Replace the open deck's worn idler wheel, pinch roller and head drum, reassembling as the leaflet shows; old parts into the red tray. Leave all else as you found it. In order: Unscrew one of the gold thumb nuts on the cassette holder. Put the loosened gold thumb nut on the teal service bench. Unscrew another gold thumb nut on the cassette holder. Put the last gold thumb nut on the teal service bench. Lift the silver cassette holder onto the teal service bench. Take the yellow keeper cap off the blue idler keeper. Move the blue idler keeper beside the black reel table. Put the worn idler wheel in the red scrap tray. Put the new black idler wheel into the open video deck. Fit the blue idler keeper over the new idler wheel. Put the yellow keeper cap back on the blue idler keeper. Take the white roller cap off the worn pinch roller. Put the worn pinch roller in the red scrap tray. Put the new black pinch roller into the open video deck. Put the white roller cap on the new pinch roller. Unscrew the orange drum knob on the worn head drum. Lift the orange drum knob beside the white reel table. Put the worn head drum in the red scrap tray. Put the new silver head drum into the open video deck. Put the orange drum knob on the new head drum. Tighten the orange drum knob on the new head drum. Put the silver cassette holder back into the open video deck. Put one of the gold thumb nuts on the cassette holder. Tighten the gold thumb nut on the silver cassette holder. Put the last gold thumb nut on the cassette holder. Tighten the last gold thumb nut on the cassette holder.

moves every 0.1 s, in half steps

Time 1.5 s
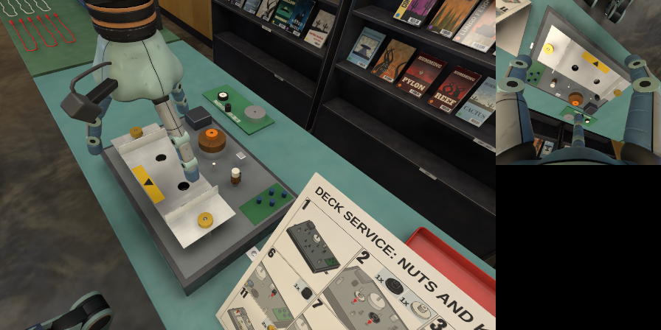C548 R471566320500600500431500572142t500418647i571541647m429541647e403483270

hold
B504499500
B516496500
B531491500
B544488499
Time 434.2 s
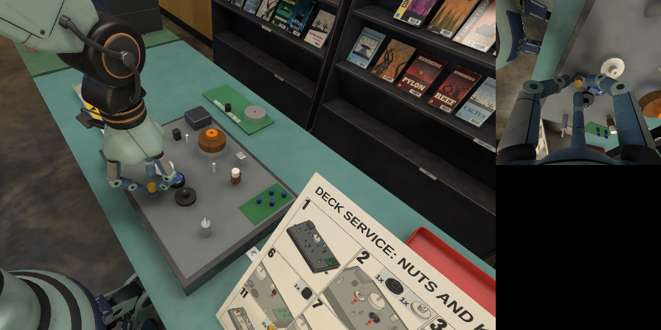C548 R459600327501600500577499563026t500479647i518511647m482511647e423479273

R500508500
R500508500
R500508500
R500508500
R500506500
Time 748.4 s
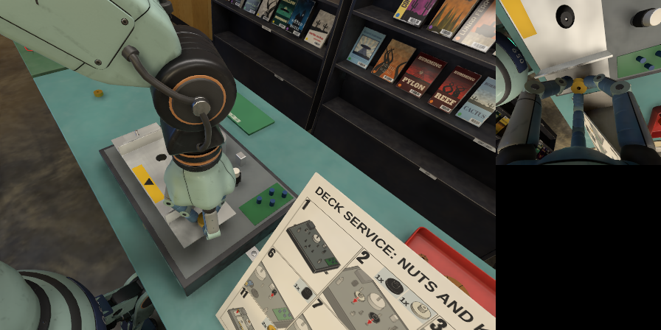C548 R487596306500600500597500478020t500482645i516509645m484509645e424480281

R500500500500600500500
R500500500500598500500
R500500498500600500500
R500500498500600498500
R500500498500600498500
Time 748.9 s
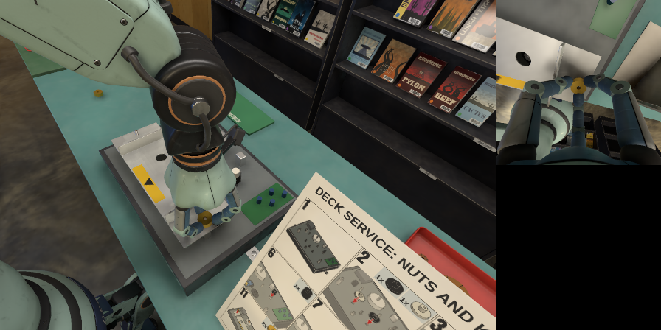C548 R488596306500600500539500408020t500482646i516508645m485509645e424480281

R500500498500600500500
R500500498500598500500
R500500498500596500500
R500500498500582500500
R500500500500564500500
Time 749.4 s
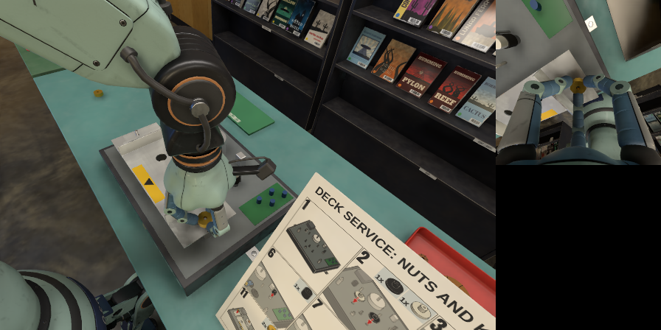C548 R488596306500600500457500410020t500481646i516508645m484509645e424480281

R500500500500536500500
Rt500507497i490498496m507496497
hold
hold
Rt500503498i495499498m504498498
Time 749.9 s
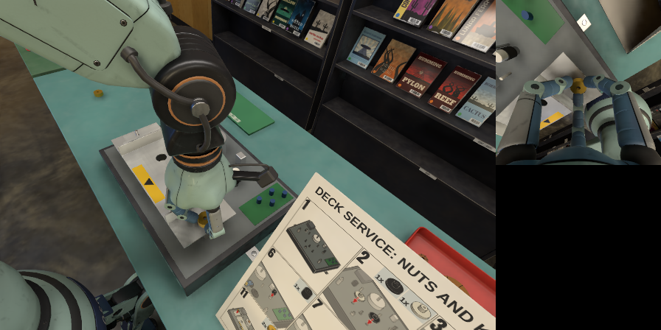C548 R488596306500600500448500414022t500481646i516509645m484509645e424480281

Rt500499500i500499500m501500500
Rt500498500i502501500m498501500
Rt500498500i502501500m498501500
hold
Rt500499500
R500496500
R500490498t500499500i502501500m499501500
R500488498500488500500t500498501i502502501m498502501
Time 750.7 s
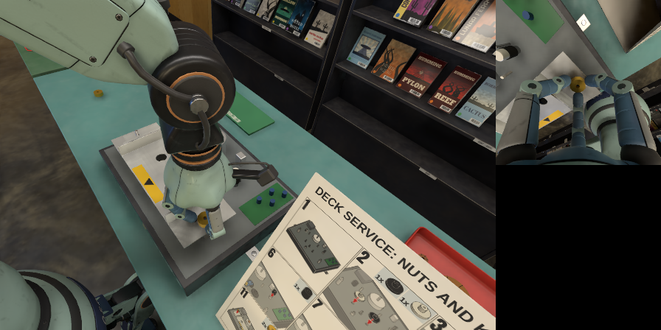C548 R488595306500600500449500414027t500478646i519510645m481510645e423480281

R500494500500464500500i502502501
R500498502500438500500
R500500500500418500500
R500500500500408500500
R500500500500404500500
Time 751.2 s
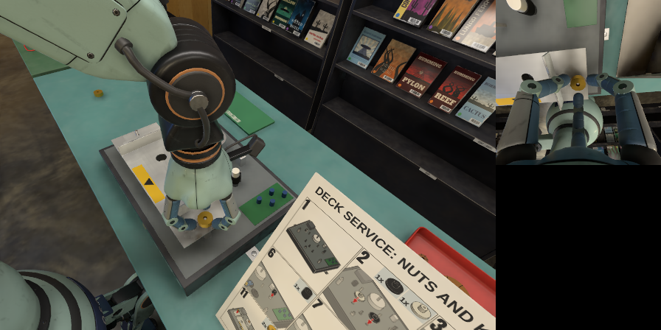C548 R488594306500600500515500401030t500476647i520511646m480512646e422480281

R500500500500404500500m499500500
R500500500500406500500
R500500500500404500500
R500500502500404500500
R500500502500406500500
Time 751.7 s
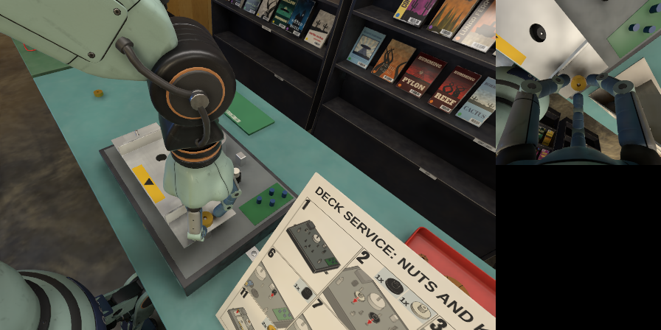C548 R488594306500600500587500451031t500476647i520511646m479512646e422480281

R500500500500404500500
R500500498500404500500
R500500500500404500500
R500500500500414500500
R500502500500428500500
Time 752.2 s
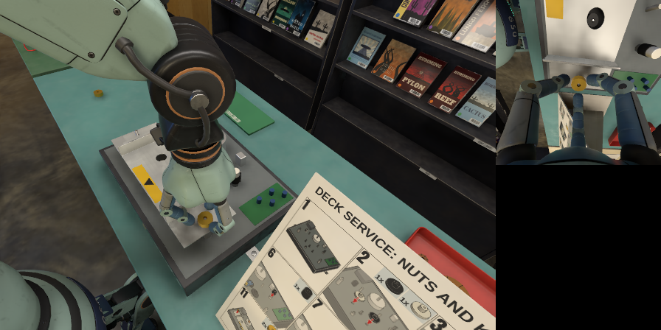C548 R488594306500600500594500534031t500476647i520511646m479512646e422480281

R500506500500450500500
R500510500
R500510500
R500506500500500500500
hold
Ri501500500
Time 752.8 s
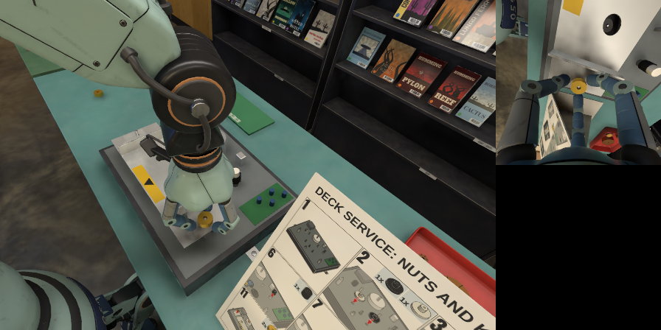C548 R488596306500600500588500548031t500476647i520512646m479512646e424480281

Rt500502499i498499499m502499499
Rt500506498i494496498m506497498
Rt500509497i490494496m510494496
Rm510495496
Rt500506498i492495496m509495496
Rt500504499i493496498m507497498
Rt500502499i495497498m505498498
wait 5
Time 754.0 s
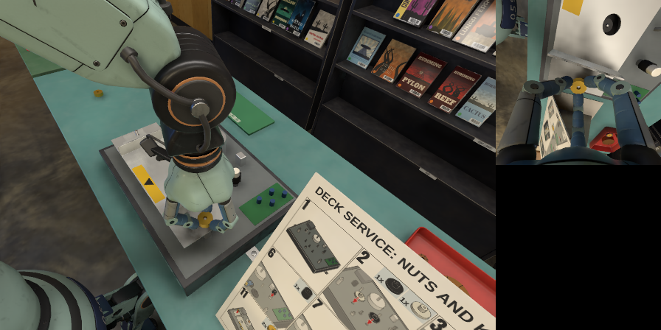C548 R488596306500600500588500548021t500482645i516509645m483509645e424480281

R498500498500524500500
R498502498500550500500
R500502500500572500500
R500500500500588500500t500503499i492497497m505496498
R500500500500596500500t500504498i491497496m506495497
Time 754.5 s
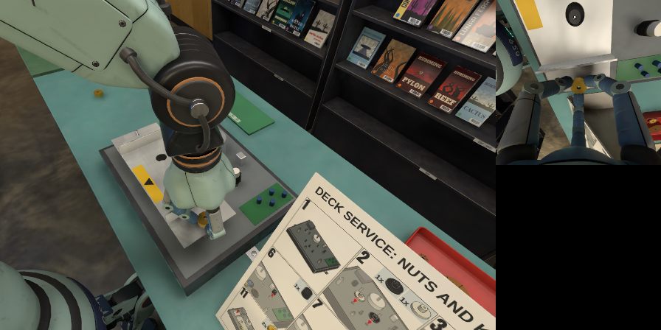C548 R488596306500600500600500490021t500482645i517509645m484510645e424480281

R498500500500598500500t500505498i490496496m507495497
R500500500500598500500
R500500500500596500500
R500500500500598500500i490497496
R500500500500596500500
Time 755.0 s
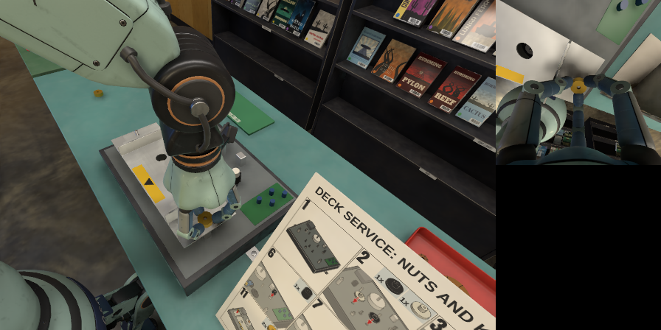C548 R488596306500600500552500415020t500482645i516509645m484509645e424480281

R500500500500594500500
R500498500500594500500
R500498500500598500500
R500500498500594500500
R500500498500582500500
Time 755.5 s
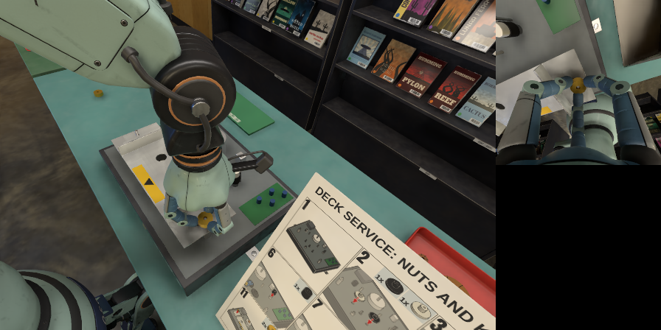C548 R488596306500600500468500405021t500481645i516508645m484509645e424480281

R500500500500562500500
R500500500500534500500
Rt500504499i493499497m505497498
Rt500503499i494500498m504498498
hold
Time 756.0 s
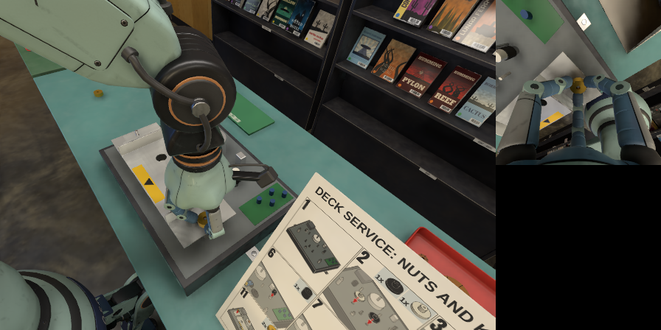C548 R488596306500600500448500414021t500481645i516509645m483509645e424480281

Rt500502499i496499498m503498498
Rt500501500i499499500m501499500
Rt500499500i501500500m499500500
Rt500498500i502501500m498501500
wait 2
R500498500
R500492500t500499500i501501500m499501500
R500488498500496500500t500498501i502501501m499501501
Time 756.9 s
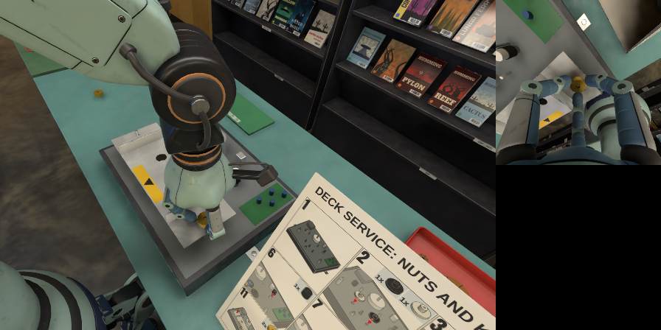C548 R488595306500600500449500414027t500479646i518510645m481510645e423480281

R500490498500476500500i502502501m499502501
R500496500500452500500t500498501m499502501
R500500502500430500500
R500502502500412500500
R500500500500406500500i501500500
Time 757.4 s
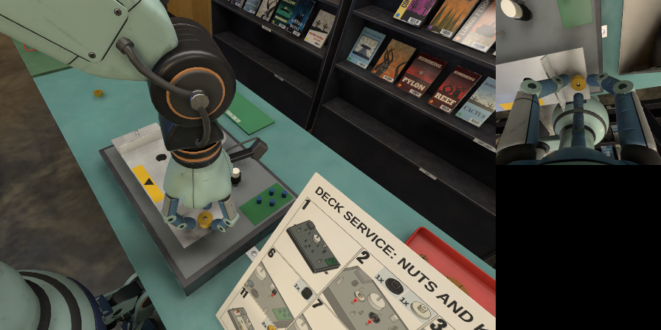C548 R488594306500600500506500400031t500477647i520512646m480512646e422480281

R500500498500406500500m499500500
R500500500500402500500
R502502500500404500500
R502500500500404500500
R500500500500404500500
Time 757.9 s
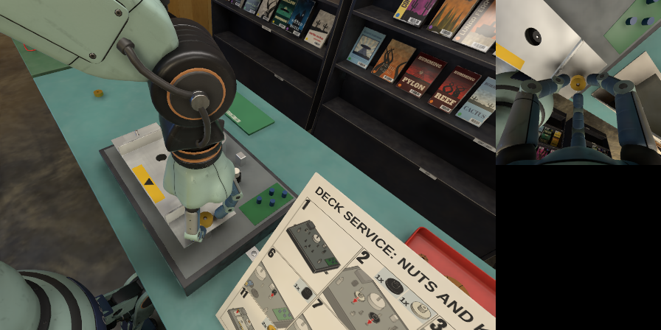C548 R488594306500600500582500443031t500476647i521512646m479512646e423480281

R498500500500406500500
R500500500500404500500
R500500500500402500500
R500500500500408500500
R500500500500420500500
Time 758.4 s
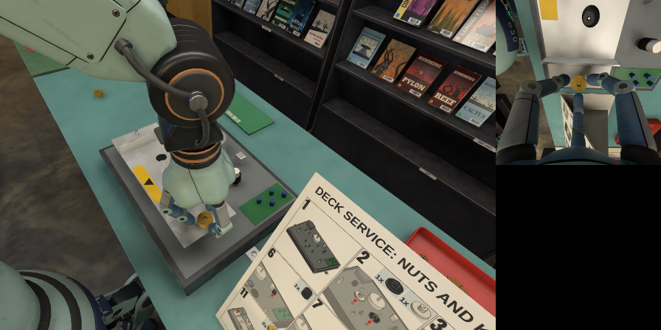C548 R488594306500600500596500528031t500476647i521512646m479512646e422480281

R500502500500438500500
R500506500500466502500
R500512500
R500510500500498500500
hold
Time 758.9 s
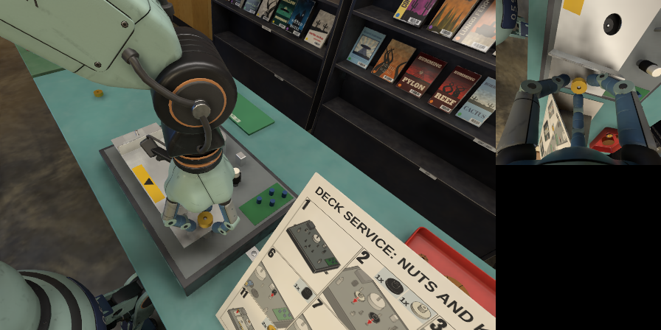C548 R488596306500600500588500548031t500476647i520512646m479512646e424480281

R500500500
hold
Rt500504499i496498499m504498499
Rt500507498i492495497m509495497
Rt500509496i490494495m511494495
Rt500504499i494497498m505497498
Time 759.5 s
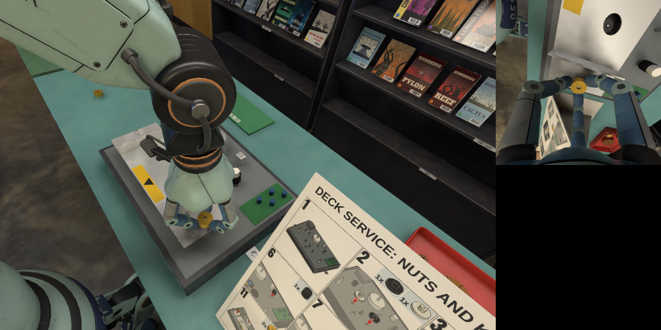C548 R488596306500600500588500548022t500482645i517510645m484509645e424480281

Rt500503498i493496497m505497497
Rt500502499i495497498m504498498
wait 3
R500498500500524500500t500503499i494497497
R500498500500552500500m505497498
R498498500500572500500
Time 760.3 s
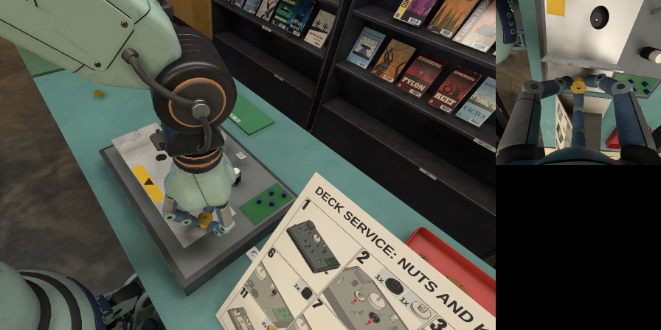C548 R488596306500600500597500524022t500482645i517509645m484510645e424480281

R498498500500588500500i493497497
R498498498500594500500t500504499i492496497m506495497
R500498498500596500500t500504498m507495496
R500500500500596500500i491496496
R500500500500596500500i491497496m506495497
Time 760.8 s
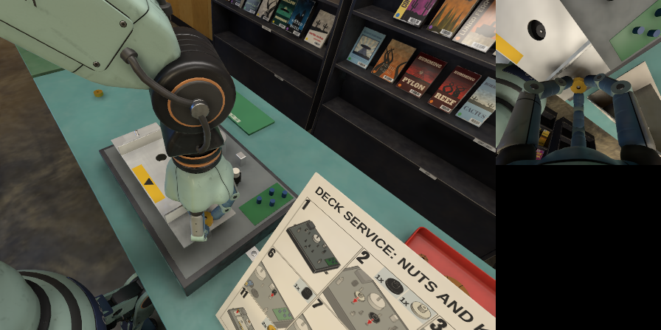C548 R488596306500600500580500439021t500482645i517509645m485509645e424480281

R498498500500596500500t500505498m505495497
R498498500500596500500
R500498500500596500500
R500498498500596500500
R500498498500596500500
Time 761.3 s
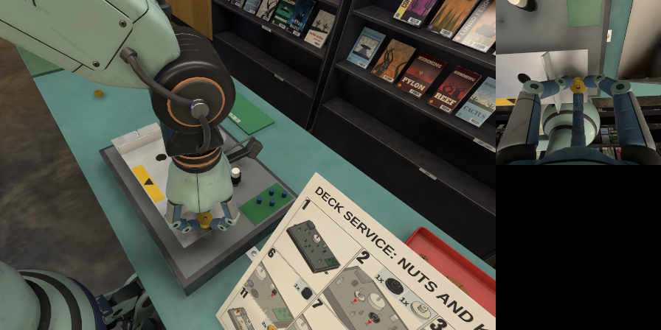C548 R488596306500600500502500400021t500481645i516509645m484509645e424480281

R500500500500594500500
R500500500500582500500
R500498500500562500500
R500498498500534500500
R500500498500512500500t500503499i497499499m503498499
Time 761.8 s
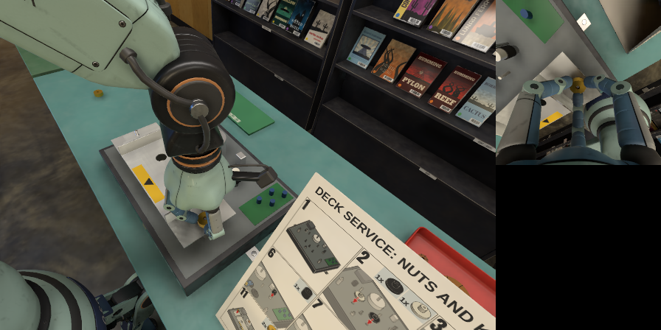C548 R488596306500600500448500414021t500481645i515509645m484508645e424480281

hold
Rt500504498i496498498m504497498
Rt500504498i496498498
Rt500501499i499499499m501499499
Rt500499500i501501500m499501500
Rt500498500i502501500m498501500
R500498500
R500492500
R500488500500496500500
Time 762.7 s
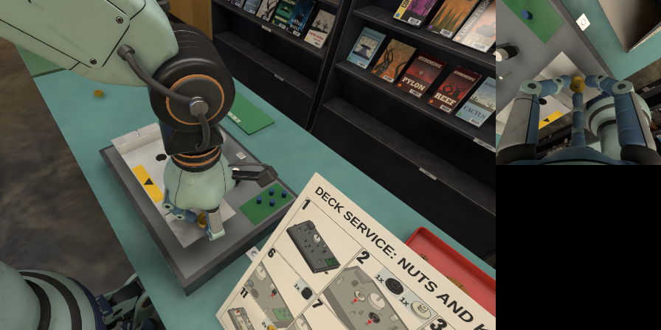C548 R488595306500600500449500414026t500478645i518510645m482509645e423480281

R500492500500476500500m499501500
R500498502500452500500t500499501i502501501m498502501
R500500502500428500500t500498501
R500500500500412500500i503502501
R500500500500404500500i502501501m499501501
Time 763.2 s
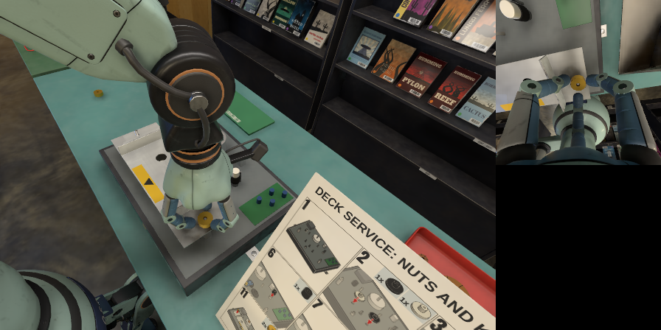C548 R487594306500600500505500400030t500477646i520511646m480511646e422480281

R500500500500402500500
R500500500500404500500
R500500500500406500500
R500500500500404500500
R500500500500404500500
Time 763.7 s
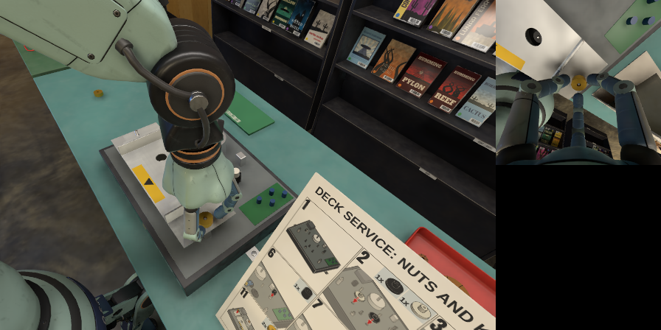C548 R487594306500600500582500443031t500477646i521512647m479512647e422480281

R502500500500404500500
R502500500500404500500
R500500500500404500500
R500500500500406500500
R500500500500420500500
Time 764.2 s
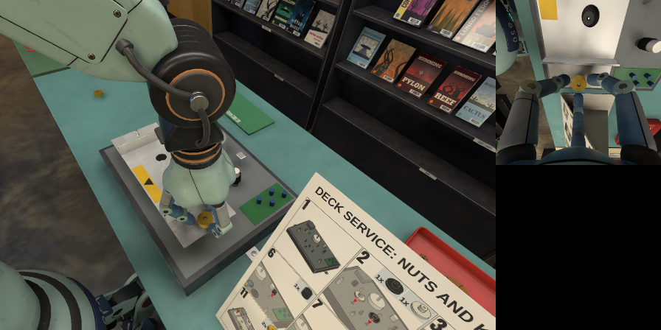C548 R488594306500600500596500528031t500477646i521512647m479512647e422480281

R500502500500436500500
R500508500500466500500
R500514502
hold
R500502500500500500500
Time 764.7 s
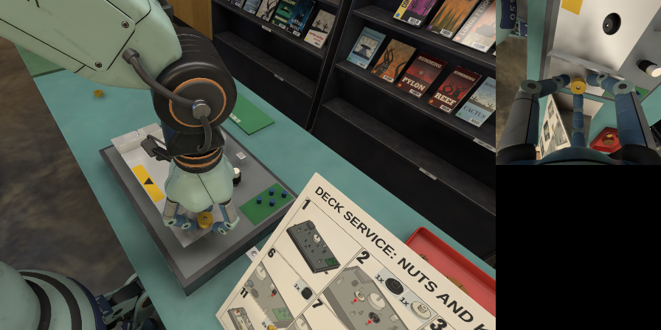C548 R488596306500600500588500548031t500477646i520512646m479512647e424480282

R498500500m501500500
Rt500503499i496497498m505497498
Rt500506497i492495496m509495496
Rt500508497i490493495m511494495
Rt500506498
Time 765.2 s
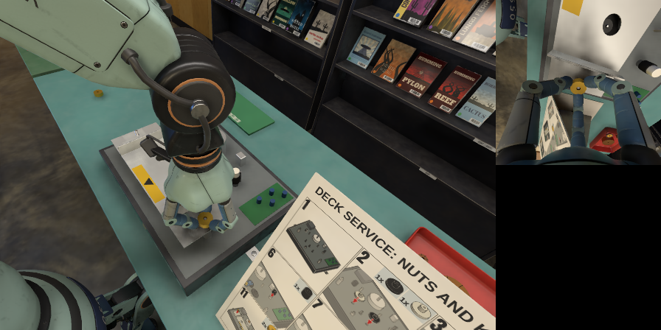C548 R488596306500600500588500548021t500482644i516509644m484509645e424480281

R500500500t500503499i494497498m506497497
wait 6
R500500500500524500500
R500500500500550500500
R500500500500572500500t500501500i495499499m504497499
R500498500500588500500
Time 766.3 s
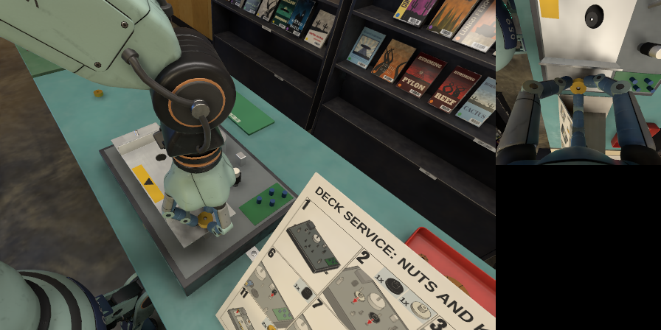C548 R488596306500600500599500516021t500481645i516508645m484509645e424480281

R500498500500596500500t500502500i494499498m504497498
R500500500500596500500t500503499i493499497m506496497
R500500498500598500500t500504498i492498496m507495496
R500500498500594500500t500504498i491498496
R498500500500596500500
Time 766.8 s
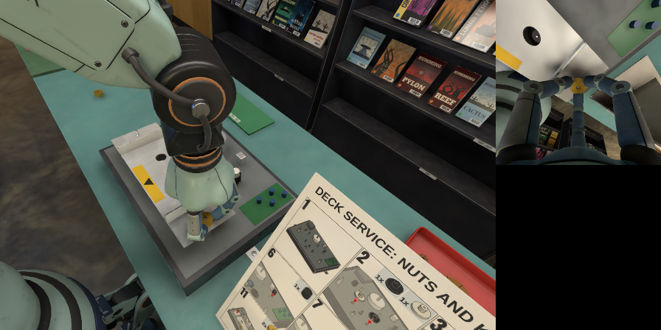C548 R488596306500600500574500432021t500481645i516508645m484509645e424480281

R498498500500596500500
R500500500500596500500
R500500500500598500500
R498498500500598500500
R498498500500594500500
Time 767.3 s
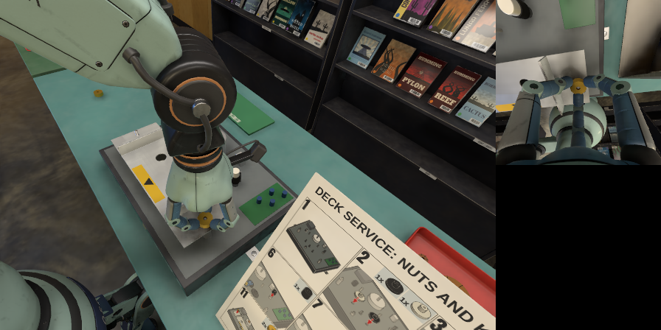C548 R488596306500600500492500400021t500482645i516509645m484509645e424480281

R498500500500580500500
R498500500500562500500
R498498500500534500500
hold
hold
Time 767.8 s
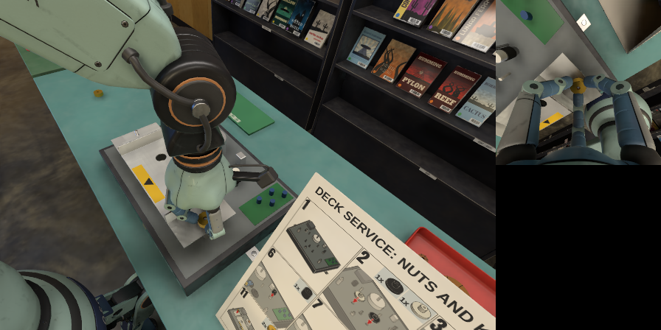C548 R488596306500600500448500415021t500482645i516509645m484509645e424480281

R498500500500500500500t500503499i493499498m505497498
Rt500501499i498500499m502499499
R500498500t500499500i501501500m499501500
R500492500t500499500i501501500
R500488500500494500500t500499500
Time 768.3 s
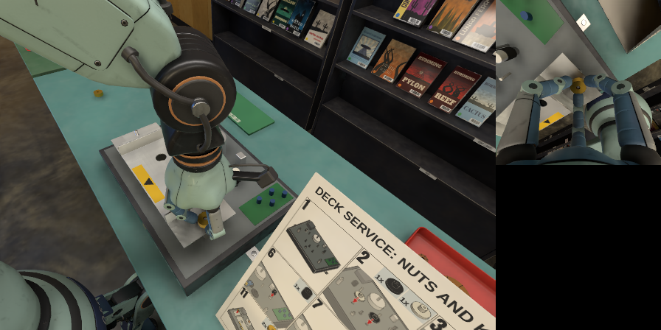C548 R488596306500600500448500415024t500480645i517509645m483510645e423480281

R500490500500474500500
R500496500500452500500i501501500m499500500
R500500502500430500500t500498501i502501501m498501501
R500500502500412500500t500497501i503502501m497502501
R500500500500404500500
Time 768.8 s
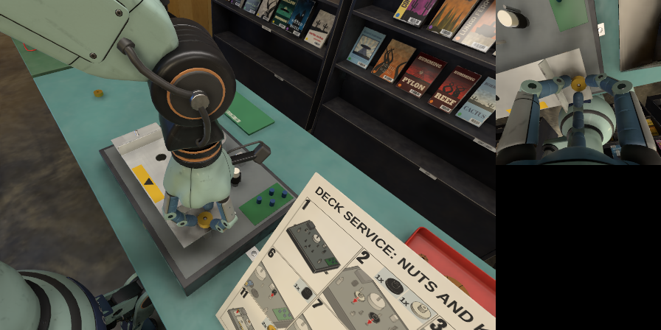C548 R488594307500600500497500400027t500478646i519511646m481511646e423480281

R498500500500404500500t500498501m498501501
R498500500500406500500
R500500500500404500500
R502500498500404500500
R500500500500404500500
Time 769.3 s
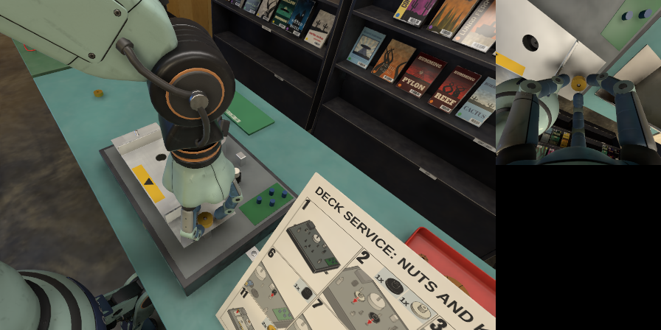C548 R488594306500600500576500435031t500476646i520511646m479512647e422480281

R500500500500402500500
R500500500500404500500
R500500500500404500500
R500500500500408500500
R500500500498418500500
